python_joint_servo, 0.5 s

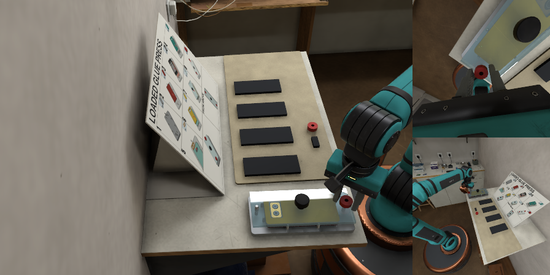R joints -59 -14 109 0 85 167, 289 387 55, 0 0 -100, 95 -30 0, 32. Camera 380 974 832, 25 -64 -73, -95 -31 -5
arm.servo_j([-1.037, -0.250, 1.898, 0.002, 1.490, 2.909])
arm.gripper.move(0.032)

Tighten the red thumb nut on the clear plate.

arm.servo_j([-1.037, -0.249, 1.898, 0.002, 1.492, 2.750])
arm.gripper.move(0.035)
